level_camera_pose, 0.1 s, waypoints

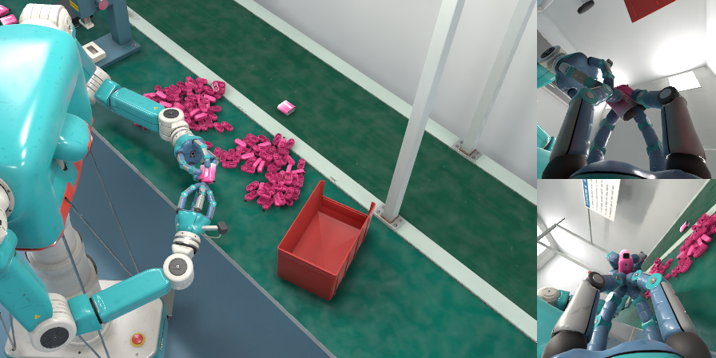R -119 1221 972, 19 -22 96, -29 92 27, 1, tips 0 -8 122, 6 0 121, 0 7 121, -6 0 121. L -112 1210 1017, 48 -16 -86, 86 29 42, 21, tips 0 17 121, 17 0 121, 0 -18 121, -18 0 122. Camera 1376, 3 77 63, 100 -3 0
R470805493519478596471592527001t500500500i500500500m500500500r500500500 L472803504548484414586529542021t500500500i500500500m500500500r500500500

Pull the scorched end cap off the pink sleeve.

R470804495519477596471592527000t500498502i503500502m500502502r497500502 L471803503546484413587529540007t500480488i468497476m499535468r535497472
